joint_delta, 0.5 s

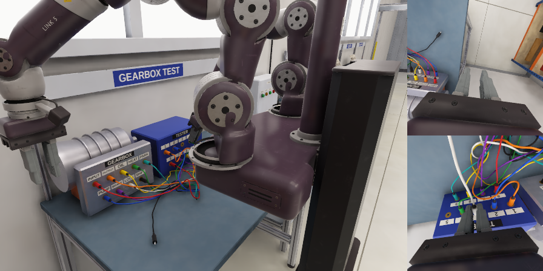R joints 1 -4 91 66 -111 0 112, 466 -197 1023, 45 -1 -89, 3 100 0, 12. L joints 41 -13 70 69 0 55 -40, 329 422 1176, 0 0 -100, -1 100 0, 25. Torso joints 894. Base. Camera -201 578 1431, 58 -73 -36, -79 -62 0

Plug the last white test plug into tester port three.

R498502517475498493493488
